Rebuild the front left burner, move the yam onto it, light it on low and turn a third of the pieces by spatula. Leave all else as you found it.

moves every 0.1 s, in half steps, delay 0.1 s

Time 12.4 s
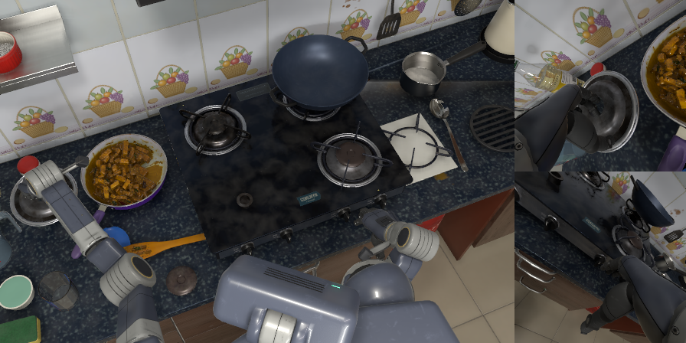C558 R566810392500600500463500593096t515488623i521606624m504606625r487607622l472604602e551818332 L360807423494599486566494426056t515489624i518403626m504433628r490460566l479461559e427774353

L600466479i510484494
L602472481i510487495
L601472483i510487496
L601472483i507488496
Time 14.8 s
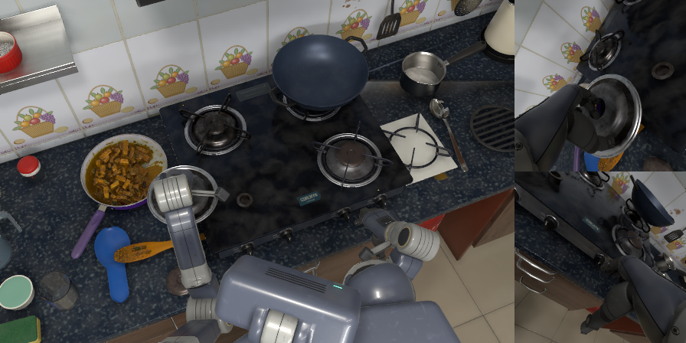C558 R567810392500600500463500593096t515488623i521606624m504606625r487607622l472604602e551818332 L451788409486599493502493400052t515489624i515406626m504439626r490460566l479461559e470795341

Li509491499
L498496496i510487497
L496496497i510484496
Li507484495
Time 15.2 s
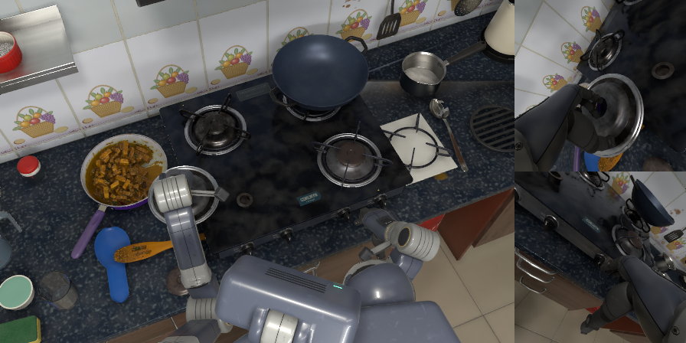C558 R567810392500600500463500593096t515488623i521606624m504606625r487607622l472604602e551818332 L450788409486599493502493400053t515489624i523406628m504436627r490460566l479461559e470795341

Li503483495
Li498483495
Li494483494
Li493483494
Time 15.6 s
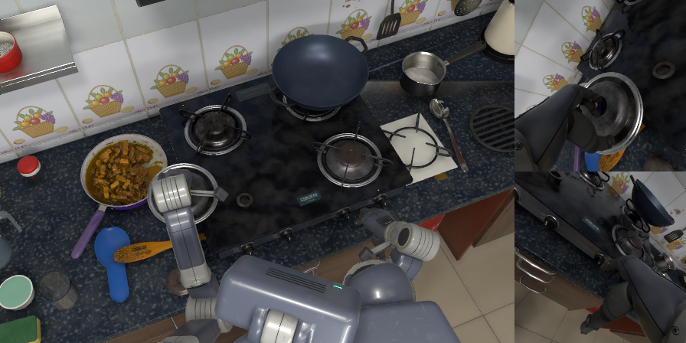C558 R567810392500600500463500593096t515488623i521606624m504606625r487607622l472604602e551818332 L450788409486599493503493400055t515489624i521403627m504434628r490460566l479461559e470794342

Li496484493
Li502485494
Li509486496
Li509493499
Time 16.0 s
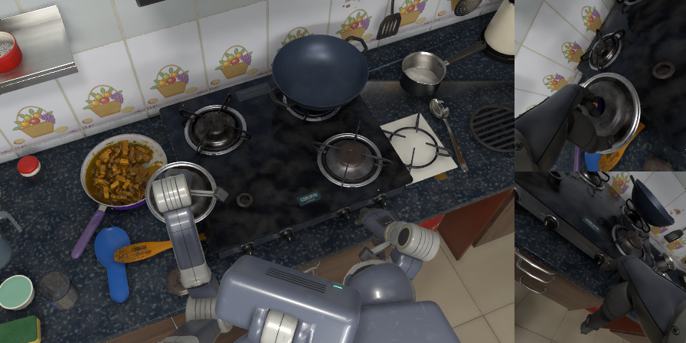C558 R567810392500600500463500593096t515488623i521606624m504606625r487607622l472604602e551818332 L450788409486599493503493400057t515489624i517400625m504434628r490460566l479461559e470794342

Li509497500
Li509495499
Li508493499
Li505489497
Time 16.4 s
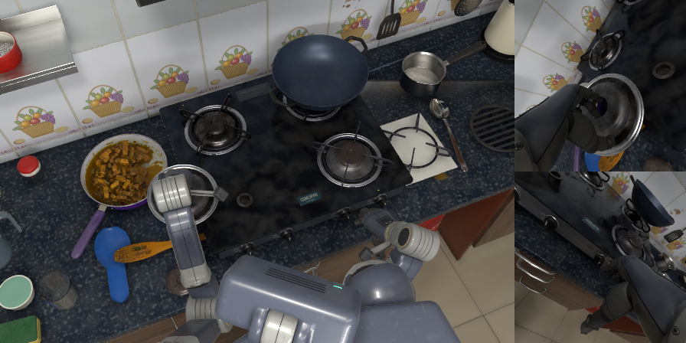C558 R567810392500600500463500593096t515488623i521606624m504606625r487607622l472604602e551818332 L450788409486599493502493400053t515489624i524406627m504436627r490460566l479461559e470794342

Li501483495
Li496485495
Li492486495
Li493483494
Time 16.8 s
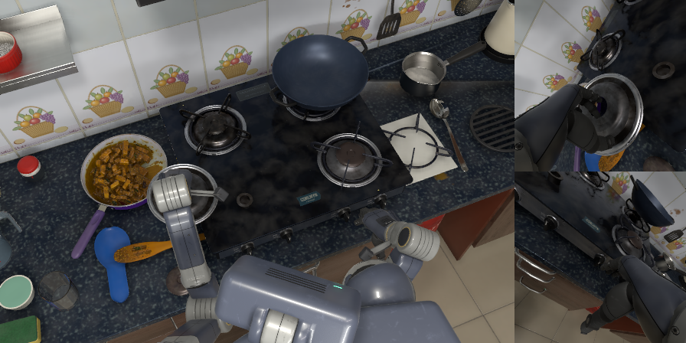C558 R567810392500600500463500593096t515488623i521606624m504606625r487607622l472604602e551818332 L450788409486599493503493400054t515489624i520404627m504436627r490460566l479461559e470794342

Li496483494
Li504484495
Li510484495
Li510484494
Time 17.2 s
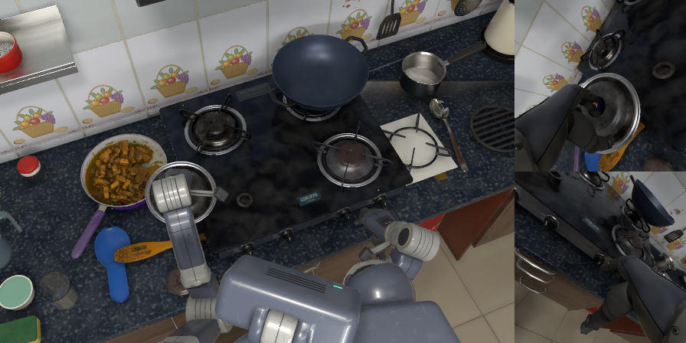C558 R567810392500600500463500593096t515488623i521606624m504606625r487607622l472604602e551818332 L450788409486599493503493400057t515489624i516400626m504434628r490460566l479461559e470794342

Li510484494
Li511484494
Li511487495
hold
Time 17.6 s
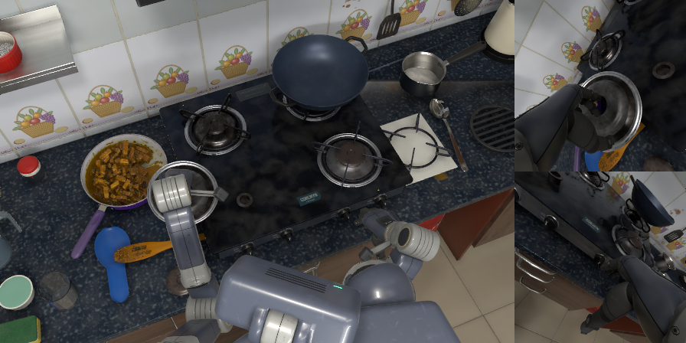C558 R567810392500600500463500593096t515488623i521606624m504606625r487607622l472604602e551818332 L450788409486599493502493400058t515489624i523401626m505432629r490460566l479461559e470794342

Li505484494
Li500483494
Li495483494
Li493483493
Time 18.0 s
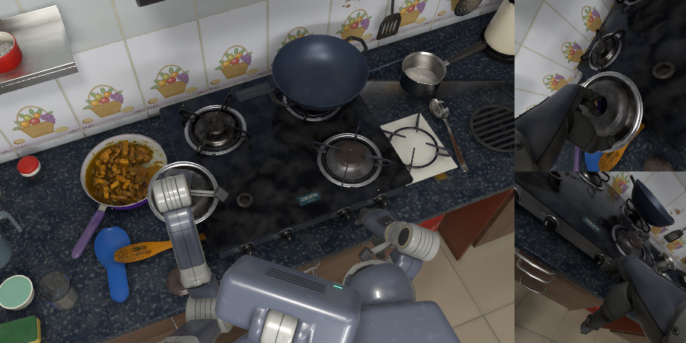C558 R567810392500600500463500593096t515488623i521606624m504606625r487607622l472604602e551818332 L450788409486599493503493400058t515489624i522401626m505432628r490460566l479461559e470794342

Li494484493
Li500484493
Li507485494
Li510486495
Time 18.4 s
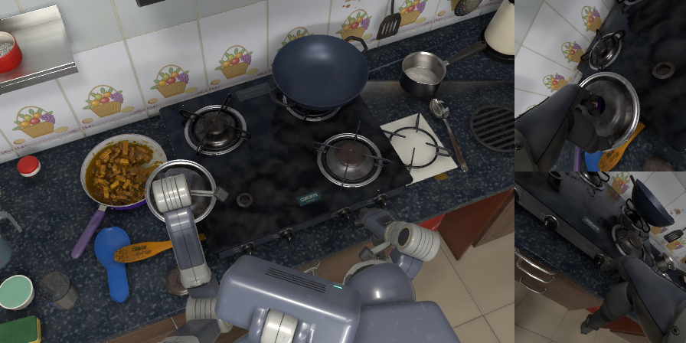C558 R567810392500600500463500593096t515488623i521606624m504606625r487607622l472604602e551818332 L450788409486599493503493400059t515489624i515398625m504432628r490460566l479461559e470794342

Li510487495
Li511487495
Li511484494
Li509488496
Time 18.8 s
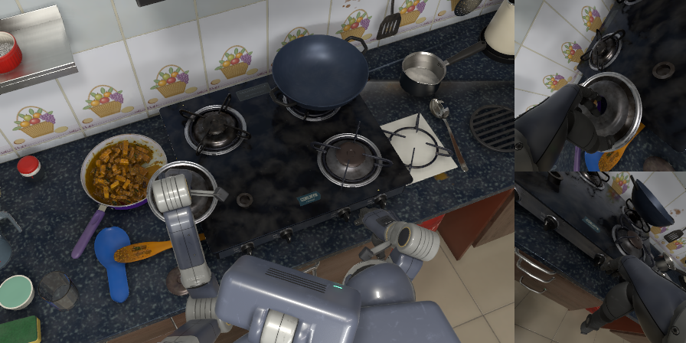C558 R567810392500600500463500593096t515488623i521606624m504606625r487607622l472604602e551818332 L450788409486599493502493400057t515489624i522401626m504432628r490460566l479461559e470794342

Li505489496
Li501488496
Li497488496
Li494491497
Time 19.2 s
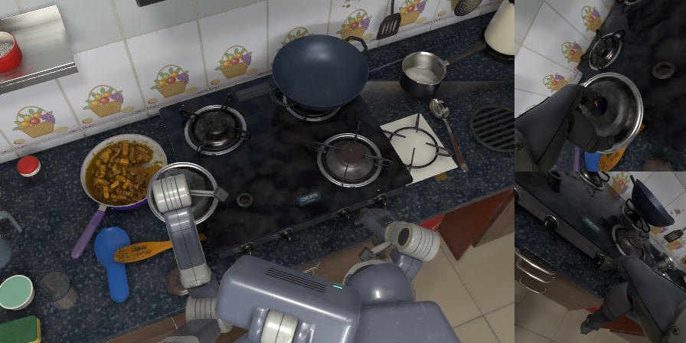C558 R567810392500600500463500593096t515488623i521606624m504606625r487607622l472604602e551818332 L450788409486599493503493400056t515489624i523403626m505434628r490460566l479461559e470794342

Li494493498
Li497495499
Li502496500
Li508493499
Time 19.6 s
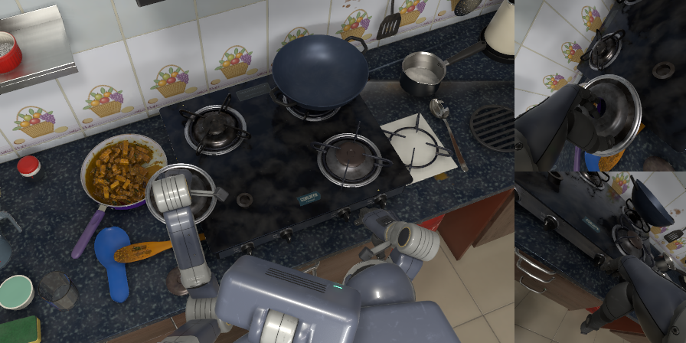C558 R567810392500600500463500593096t515488623i521606624m504606625r487607622l472604602e551818332 L450788409486599493503493400053t515489624i516404626m504438627r490460566l479461559e470794342

Li509487497
Li510484495
Li510484495
L508500499i508485495e510498499
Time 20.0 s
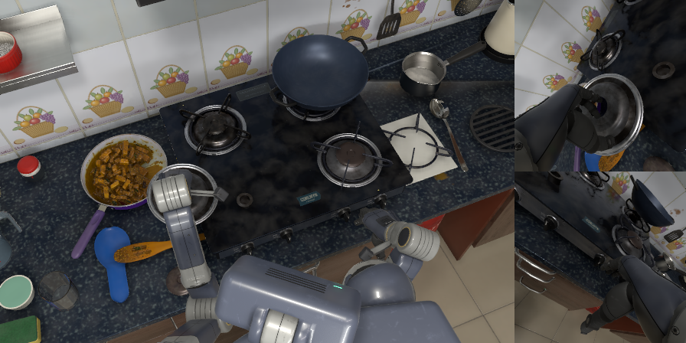C558 R567810392500600500463500593096t515488623i521606624m504606625r487607622l472604602e551818332 L450788409486599493502493400054t515489624i523404627m504435628r490460566l479461559e470794342

L528502500i504485495
L551504501i500483494
L571508505i496483494
L584510507i494483494
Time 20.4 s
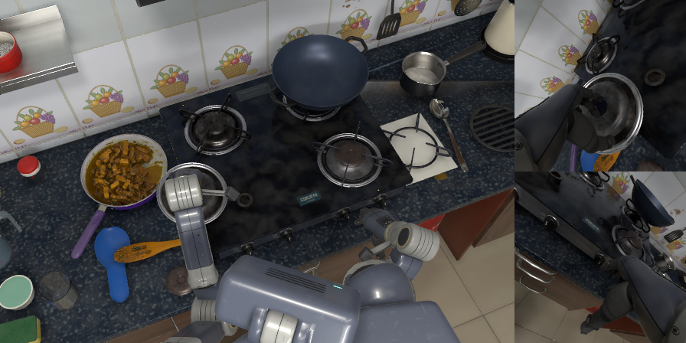C558 R567810392500600500463500593096t515488623i521606624m504606625r487607622l472604602e551818332 L458789410486599493503493400055t515489624i522403627m504435628r490460566l479461559e473795340

L588510507i495484494
L587510505i499485495
L586510507i506484494
L578512508i510485495
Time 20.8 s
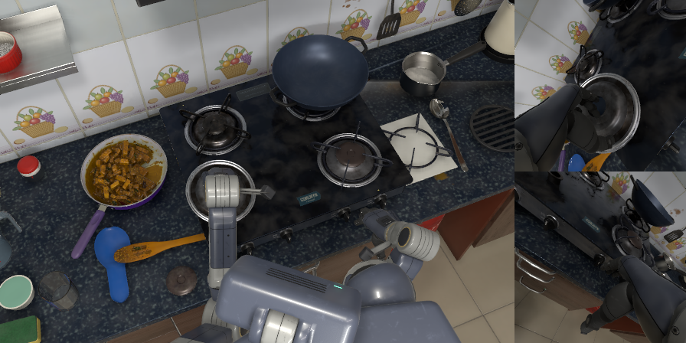C558 R567810392500600500463500593096t515488623i521606624m504606625r487607622l472604602e551818332 L477792412486599493503493400057t515489624i515400626m504434628r490460566l479461559e479795338

L561520504i510484494
L539524503i510487496
L516524500i511488496
L502520498i509490497
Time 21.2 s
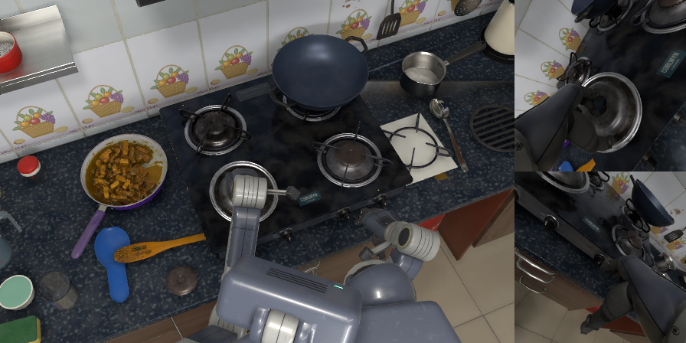C558 R567810392500600500463500593096t515488623i521606624m504606625r487607622l472604602e551818332 L489796414486599493503493400057t515489624i522402626m504433628r490460566l479461559e483794335

L498510496i506487496
Li501483494
L500498498i496483494
Li492483493
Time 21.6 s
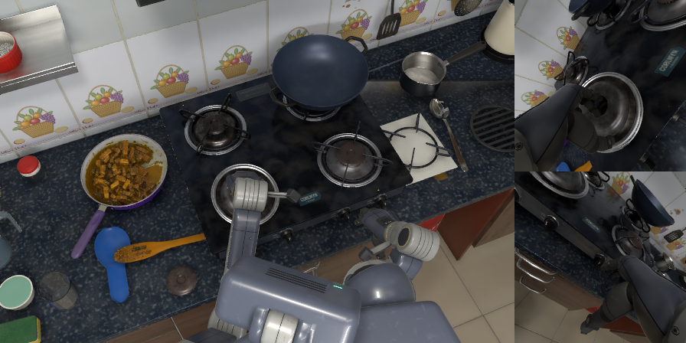C558 R567810392500600500463500593096t515488623i521606624m504606625r487607622l472604602e551818332 L489799414486599493503493400057t515489624i523402627m505433628r490460566l479461559e482796334

Li493484493
Li497485493
Li505486495
L498502496i510487495
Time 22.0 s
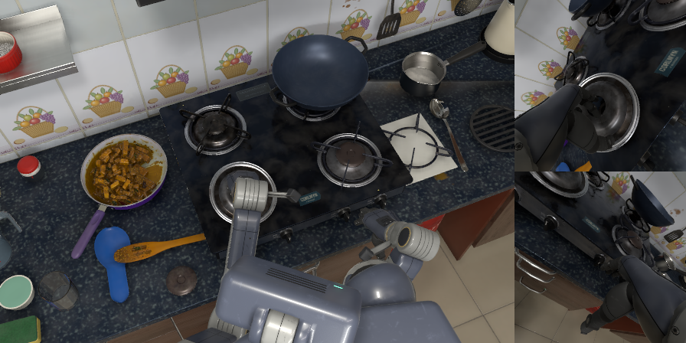C558 R567810392500600500463500593096t515488623i521606624m504606625r487607622l472604602e551818332 L489799414486599493503493400058t515489624i514399625m504433628r490460566l479461559e482796334

L498506496i510487496
L498512496i511485494
L498518496i510490497e503508490
L498516496i509492498
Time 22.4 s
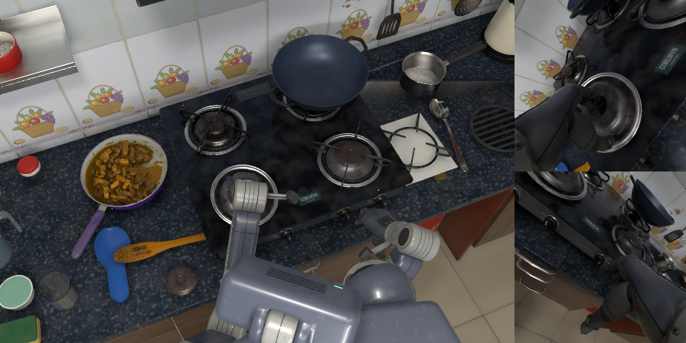C558 R567810392500600500463500593096t515488623i521606624m504606625r487607622l472604602e551818332 L489801414486599493503493400057t515489624i522402626m504433628r490460566l479461559e482797333

L498510498i505496499
L498506498i501494499
Li496491498
Li492489497
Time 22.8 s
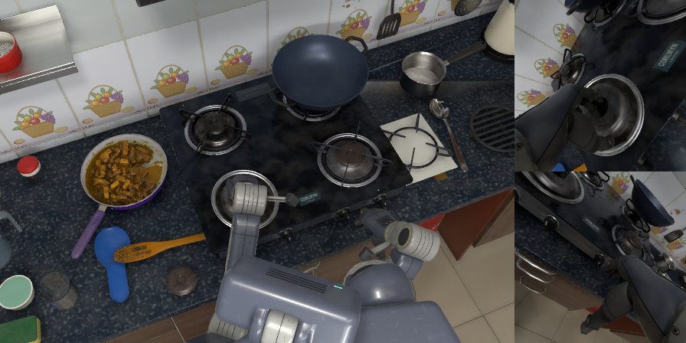C558 R567810392500600500463500593096t515488623i521606624m504606625r487607622l472604602e551818332 L489804414486599493503493400052t515489624i524407627m504437627r490460566l479461559e482798332

Li491483494
Li494484494
Li499490497m500507498
Li502498500m500503499
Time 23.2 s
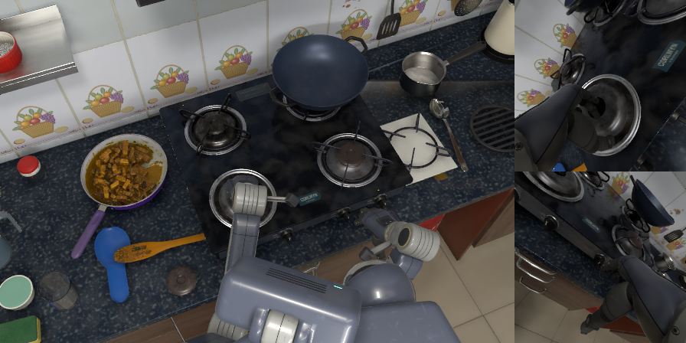C558 R567810392500600500463500593096t515488623i521606624m504606625r487607622l472604602e551818332 L489804414486599493502493400054t515489624i514402626m504437627r490460566l479461559e482798332

Lt500501500i503501501m501500500
Lm500500499
L498496498i501499500
L498484496
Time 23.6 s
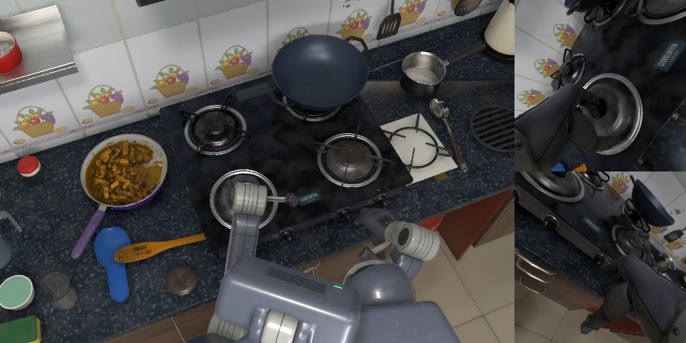C558 R567810392500600500463500593096t515488623i521606624m504606625r487607622l472604602e551818332 L489803414486599493502493400054t515490624i517405627m504437627r490460566l479461559e482798332

L499468496i503497499m501493499
L500450498i505498499m501485499
L498438498i505499499m502481499
L498430498t500499500i504499498
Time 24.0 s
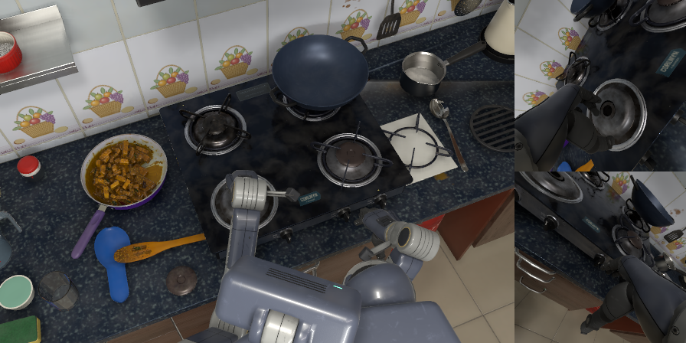C558 R567810392500600500463500593096t515488623i521606624m504606625r487607622l472604602e551818332 L489795414486599493503493400059t515490624i520405627m505426626r490460566l479461559e483795334

L500434498i503497498m501494500
L500458498i501502498
Li501505499
L498498496i500507500
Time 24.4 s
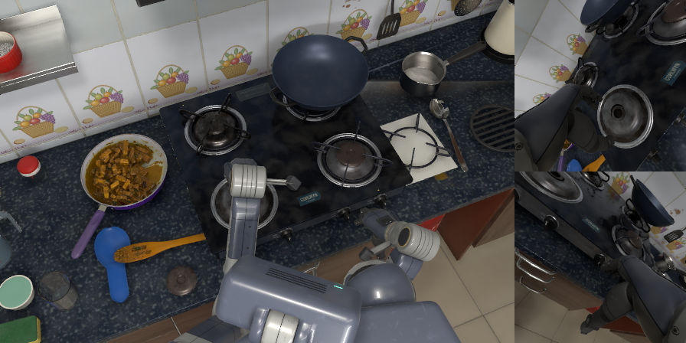C558 R567810392500600500463500593096t515488623i521606624m504606625r487607622l472604602e551818332 L489785414486599493502493400063t515489624i523406626m506417626r490460566l479461559e485788340

Li500507500
Li500507500
Li500506500
L500500498
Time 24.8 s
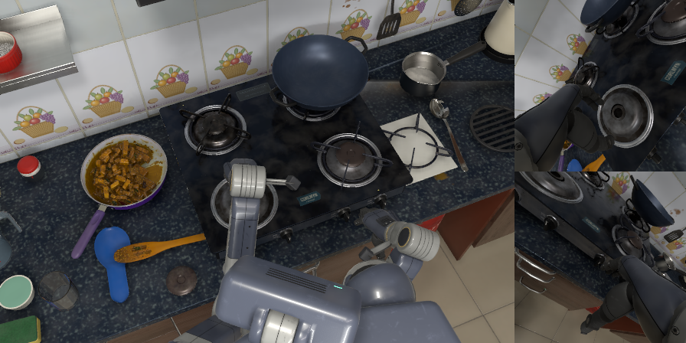C558 R567810392500600500463500593096t515488623i521606624m504606625r487607622l472604602e551818332 L488785414486599493502493400058t515489624i524415625m506417626r490460566l479461559e485788340

hold
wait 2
Rt503512502m500486501r500491501l500490505
Rt504520503i501488503m500483501r499483503l497487506
Rt504526502i501483504m499483500r497483503l496485506
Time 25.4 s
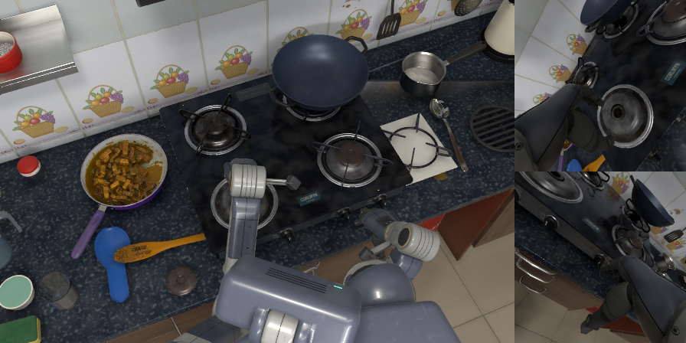C558 R567810392500600500463500593096t516491624i521606624m504603626r487605622l472602603e551818332 L488785414486599493503493400057t515489624i524417626m506417626r490460566l479461559e485788340

Rt503525500i500483504m500485500r497483501l497484505
Rt502518499i500485502m500486500r499483500l498484503
Ri500491501m500487500r501483499l499484502
Ri500497500m500488499r502484497l501485501
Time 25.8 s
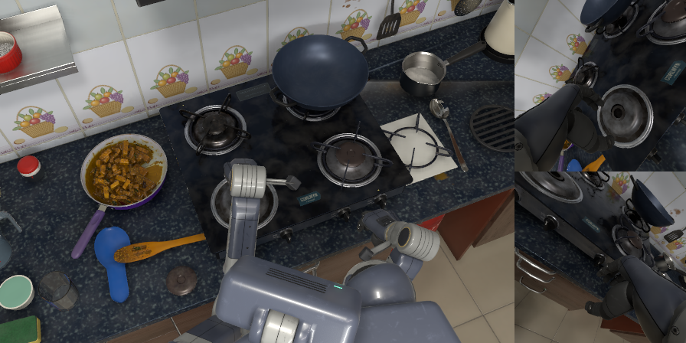C558 R567810392500600500463500593048t520521626i522586629m504581626r485581624l468581611e551818332 L488785414486599493503493400057t515489624i524417626m506417626r490460566l479461559e485788340

Ri500498499r502484496l504486499
Rr502484495l505486498
Ri500496500r502485494l506487497
Ri499494499r502486493l505488496
